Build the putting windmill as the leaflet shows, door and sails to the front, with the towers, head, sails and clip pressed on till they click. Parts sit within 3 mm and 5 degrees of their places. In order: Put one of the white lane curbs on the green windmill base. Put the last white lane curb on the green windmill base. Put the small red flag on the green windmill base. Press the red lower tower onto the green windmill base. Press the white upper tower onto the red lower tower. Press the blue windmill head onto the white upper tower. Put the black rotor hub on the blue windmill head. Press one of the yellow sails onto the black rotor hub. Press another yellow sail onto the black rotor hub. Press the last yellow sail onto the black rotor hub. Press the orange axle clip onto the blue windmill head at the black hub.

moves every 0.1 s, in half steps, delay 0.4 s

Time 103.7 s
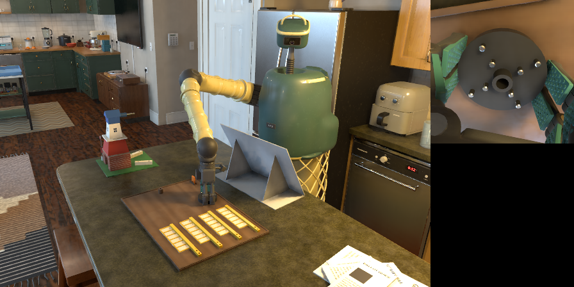C521 R492692595500600499514500401081e468586703

R498462501
R498474501
R500488500
hold
hold
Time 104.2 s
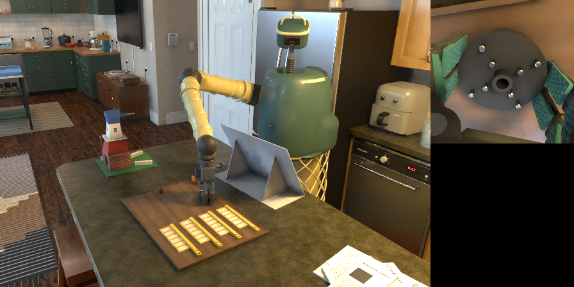C521 R492689595500600499514499401081e468584704

R497476504
R492456514501500502500
R470448544500500509500
R448456575503500519500
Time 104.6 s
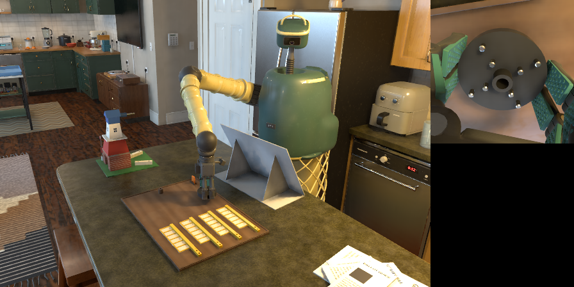C521 R491686595500600499514500401081e468582705

R432454595507500533500
R428454604512500546500
R428452602517496555500
R428452597521492555500
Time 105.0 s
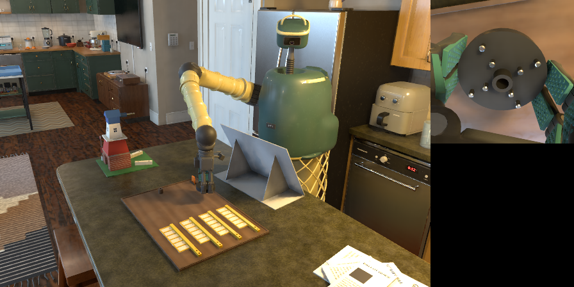C521 R489679599497600500514500401081e467576709

R421454601523488554500
R418456607525484553500
R421454613524478551500
R422452612522474547500
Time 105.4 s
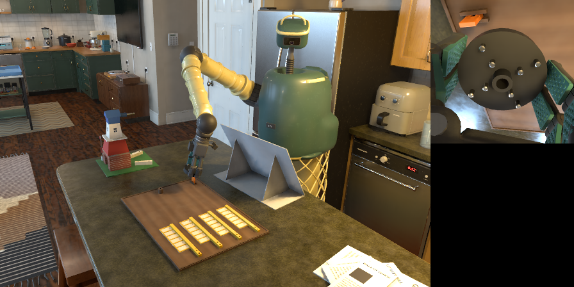C521 R473669620467594505514510402081e470557721

R422454607518470545500
R421458601514466542500
R423456600511462540500
R426454601508460539500
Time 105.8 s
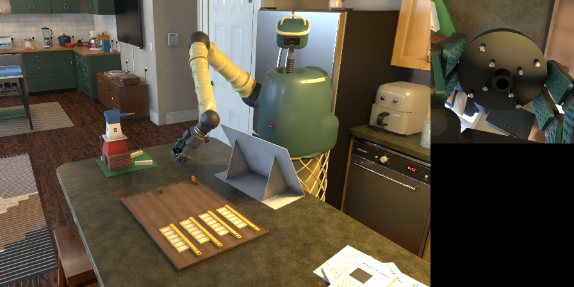C521 R456660643434574512519532407081e480541728

R431452598501462538500e499464590
R433456590497462536500e497472589
R437460585493464533500e483486597
R439462584491466533500e464502609
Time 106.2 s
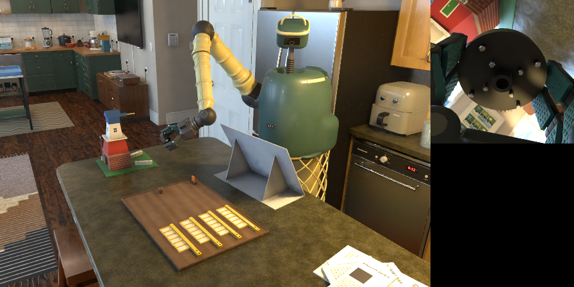C521 R439650665413549499529548417081e484529742

R439462589487468530500e467504605
R432460600486470528500e471508617
R430460592486476524500e474516622
R431470557490488515500e479520585
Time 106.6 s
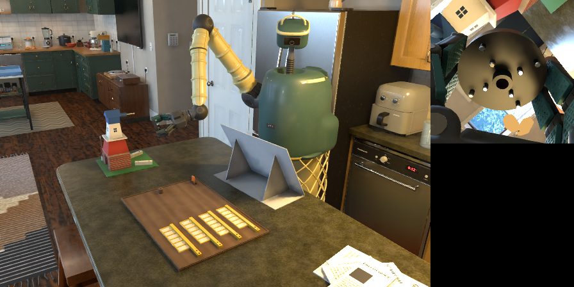C521 R425641685407525472537556426081e482523763

R436482517495496507500e485514536
R454492491
R476494486
R489496492
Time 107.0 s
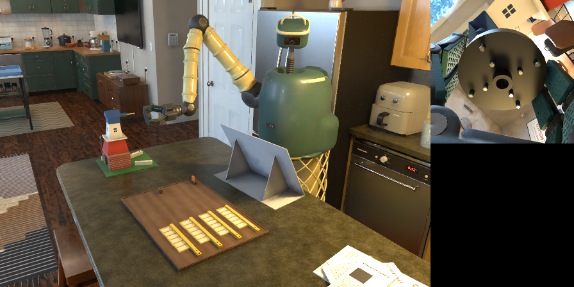C521 R411633704413504451542556429081e476525788

R492496498
hold
hold
hold
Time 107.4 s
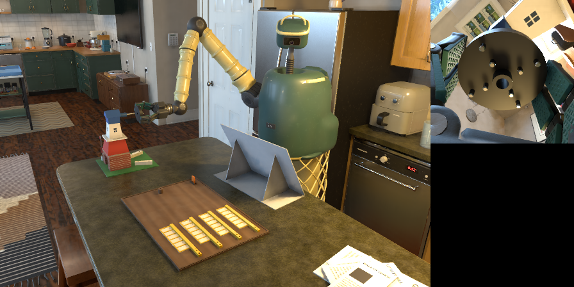C521 R401630705414500449542556429081e474527792

hold
hold
hold
R502500499
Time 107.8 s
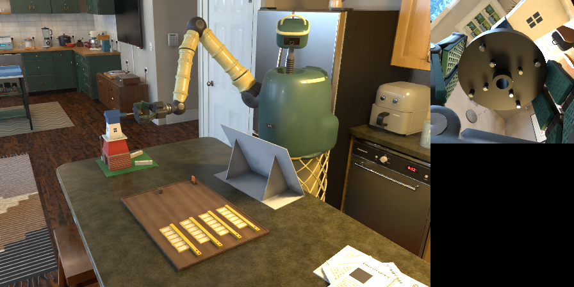C521 R399630705414500449542556429081e473527792

hold
hold
R497498495501500502500
R493496492
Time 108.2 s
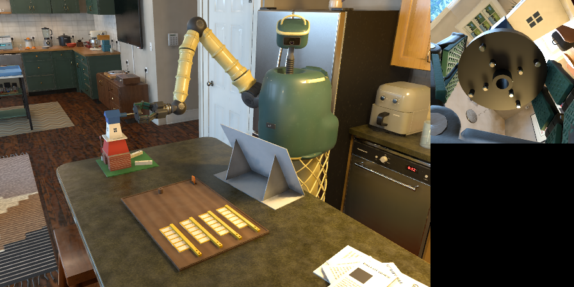C521 R399630705414500449542556429081e473527792

R493496492
R495496496
R496498497
R493500495
R485500490
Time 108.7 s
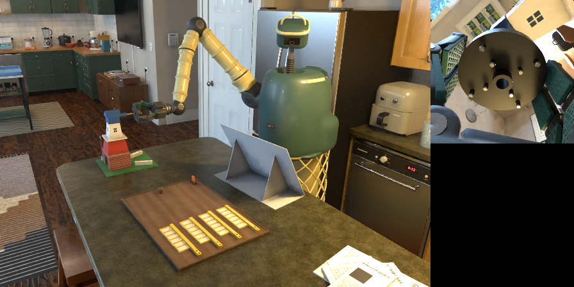C521 R398630704414500449541557429081e473527791

R479500487
R475498484e496504484
R472496483
R475498484
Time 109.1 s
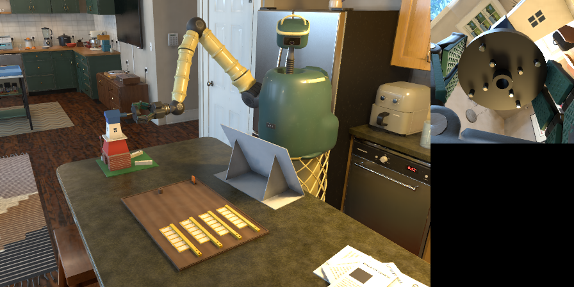C521 R397630703414499450541557429081e473528791

R476498486
R485500490
R493500495
hold
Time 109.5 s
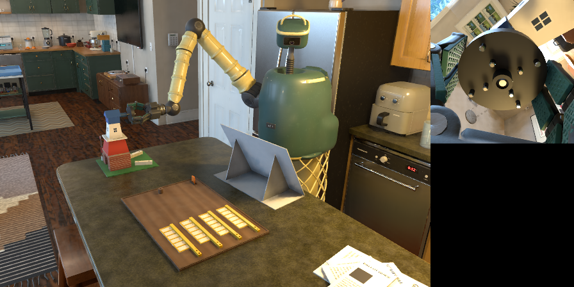C521 R390629699414499450541557429081e471529788

hold
R499500498500500500519
hold
hold
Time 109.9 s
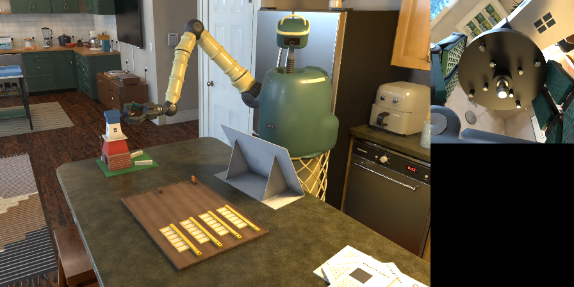C521 R388630698414500450541557429081e470530787

hold
R506498503
R516498507
R533498514
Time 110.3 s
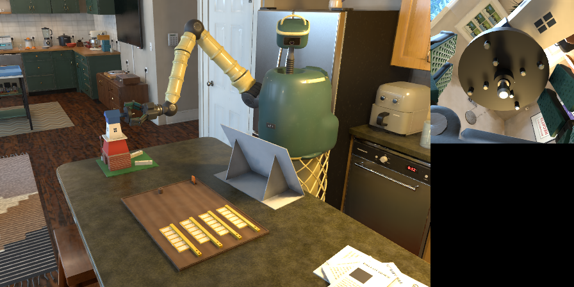C521 R388630698414500450541557429099e470530787

R551500522e518484508
R566498500505500502500
R574492452514500508500
R572488407521502513500e547468382
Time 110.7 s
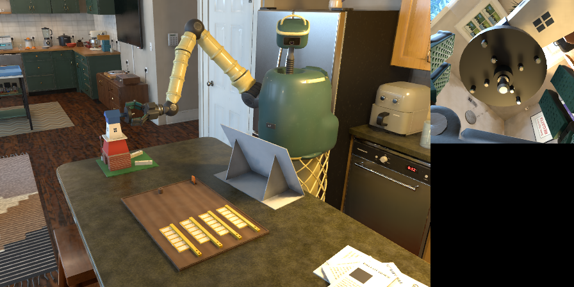C521 R390630699414500450541557429100e470530788

R563484383528502517500e562470356
R554482379529496511500e571470372
R551484387529490502500e570472408
R543488405524478486500e553472475
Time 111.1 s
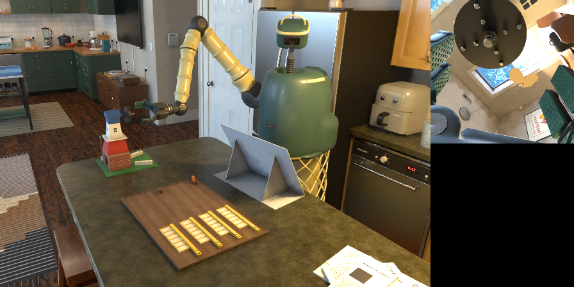C521 R404629695414500449539563433100e475525783

R534492426518466467500
R528492443516458455500
R526492451519454453500
R527492450526452456500
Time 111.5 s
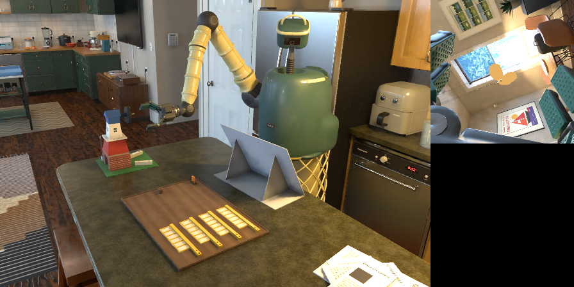C521 R415626670416506446538577449100e489519757

R527490446533454461500
R527488446539458467500
R529488445546464472500
R529490445554470474500e530492419
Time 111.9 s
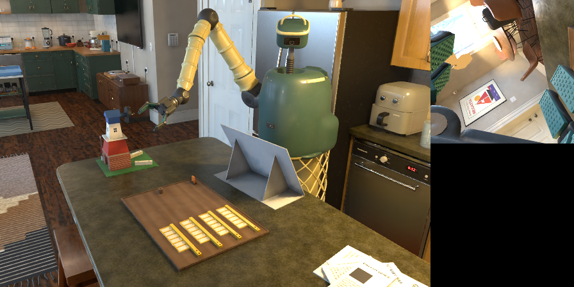C521 R422625657442537428571566476100e490516772

R530492442560480476500e547492382
R527496446564492478500e557500356
R523496451564500480500
R520496454563508481500
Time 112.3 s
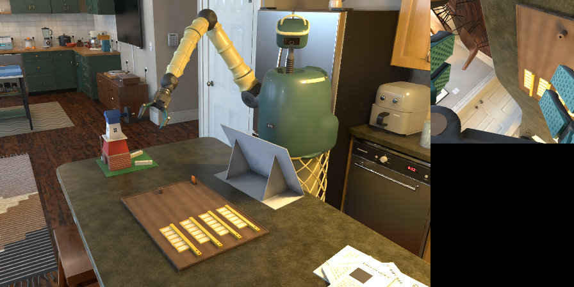C521 R428623645474569432586548516100e488516775

R520496454556514481500
R523498455546516484500
R520498462531512490500
R516498471517506493500
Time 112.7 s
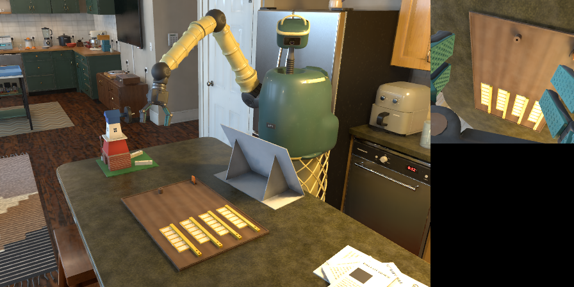C521 R433621635491595469590521537100e499517747

R507498487
R501500497502502499500
hold
hold
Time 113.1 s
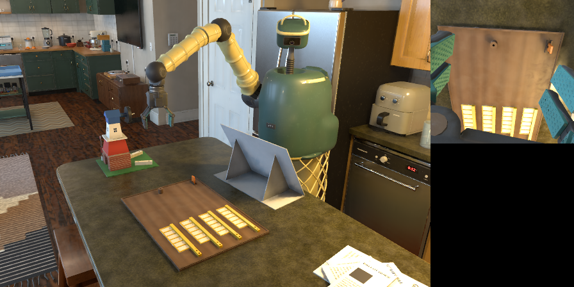C521 R438620625500600498595501532100e506527721

hold
hold
B499500502
B497500511
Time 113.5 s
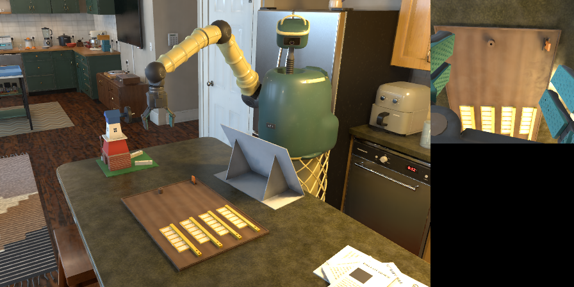C521 R439620624501600500595499531100e506529718

B494500523
R505498497 B491500536
B489500547
R503498498 B487499557
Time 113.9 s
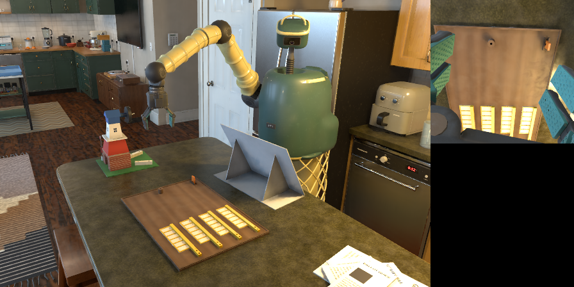C521 R439620624501600500595499532100e506529718

R503500498 B484499566
B482499572
R504498500 B481499576
B481499578
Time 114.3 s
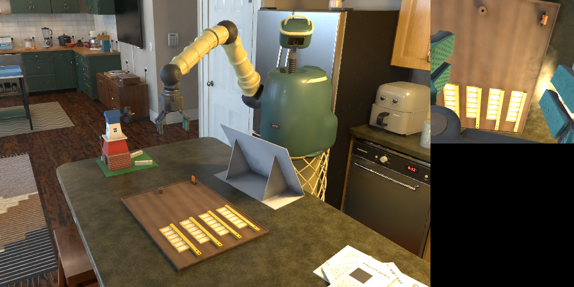C521 R460620607501600500591499542100e513529710

B481499578
B481499576
B482499572
B484499566
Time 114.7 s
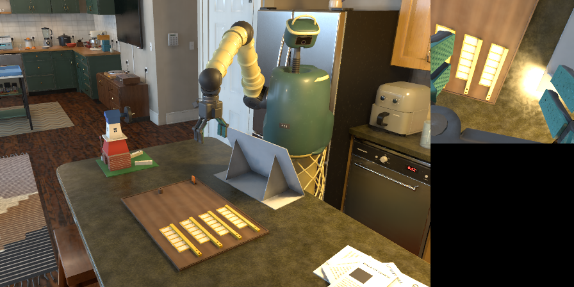C521 R508620582501600500578499563100e536529693

B486499558
R497500499 B488499548
R497500502 B491499536
R495498503 B494500524
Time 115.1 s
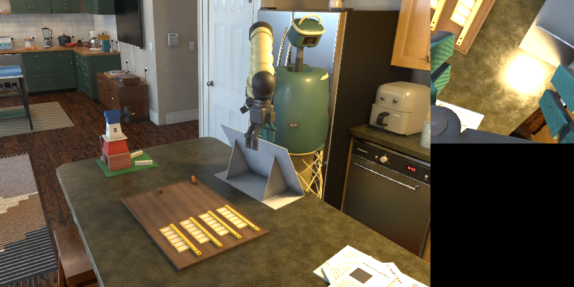C521 R549620570501600501564499577100e552529686

B497500512
R495500498 B501500507
B508500512
B516500522
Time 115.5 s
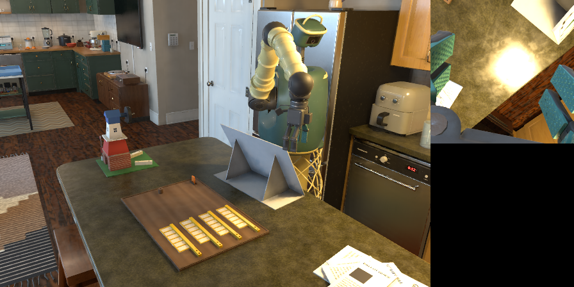C521 R578620567500600500553499585100e569529682

R507504496 B524500533
B531501544
R503502498 B538501554
B543502561
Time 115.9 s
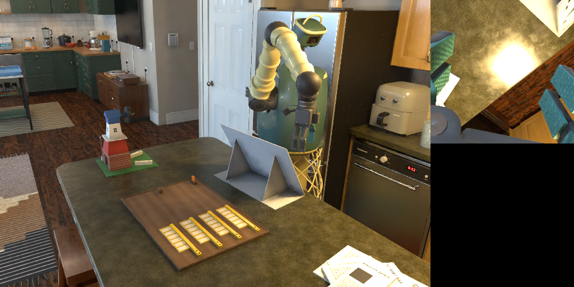C521 R584620565501600500550499587100e571529680

R503502498 B548503568
R506502499 B552503573
R506500499 B554503576
B556504580
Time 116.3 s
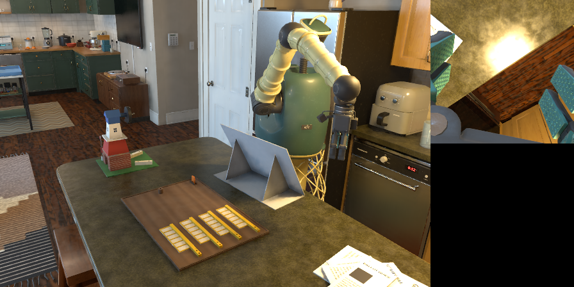C521 R615620547501600500538499593100e584529661

R502498503498498501500 B557504581
B556504579
R501498502500500500500 B554504576
R499496503 B551504571
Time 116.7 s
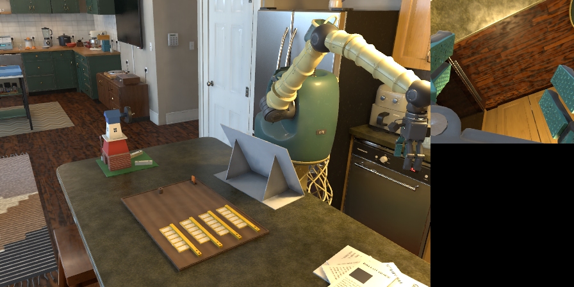C521 R669621529501600501516499599100e613529635

B546503565
B541503558
B536502550
R497498502 B530502540
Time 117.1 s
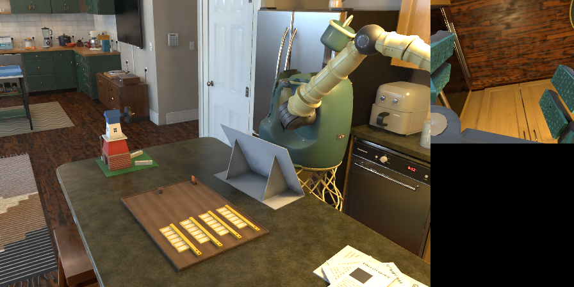C521 R729620524500600501492499600100e650529613

B522501530
B514501519
R494494501
R494494501 B501501499
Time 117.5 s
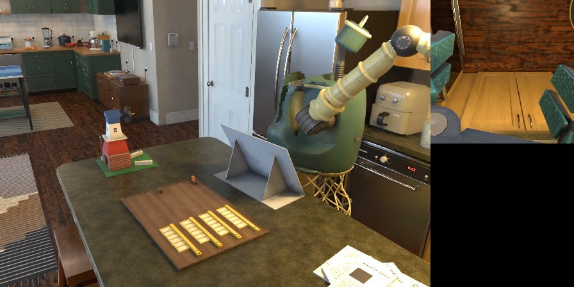C521 R772621528500600501476499597100e680529603

B500501491
B500501482
B500501474
R496500497 B499501466
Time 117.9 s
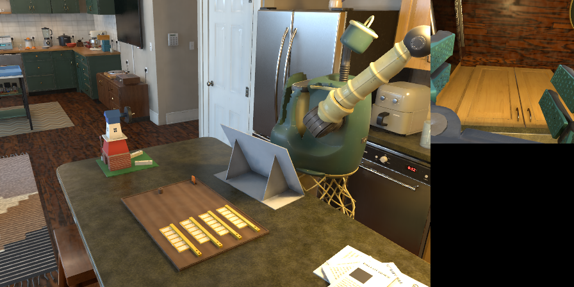C521 R783620530500600501471499596100e691529600

B499501459
R496498500500502500500 B500500452
R498500501e493498495 B500500445
Re493500495 B500500439
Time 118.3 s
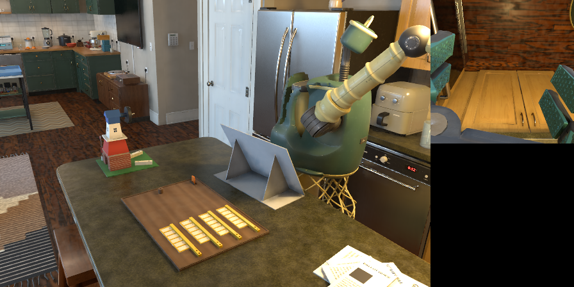C521 R772620523500600501477499597100e686529598

B500500434
R497498499 B500501429
B500501425
R498500501 B501501422
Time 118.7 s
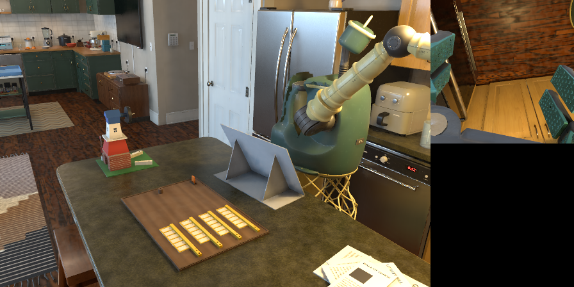C521 R742621506500600501493499600100e670529594

B501501419
B500501417
B500501416
B501501416
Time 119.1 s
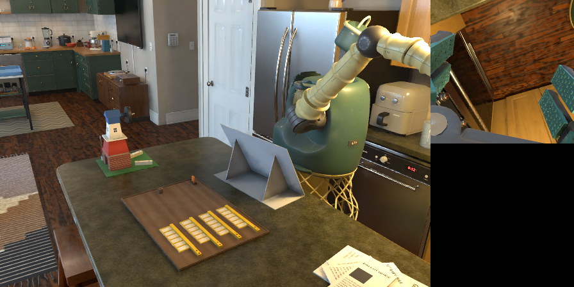C521 R697620491500600501514499599100e645529592

B501501416
B500501416
B500501419
B501501423
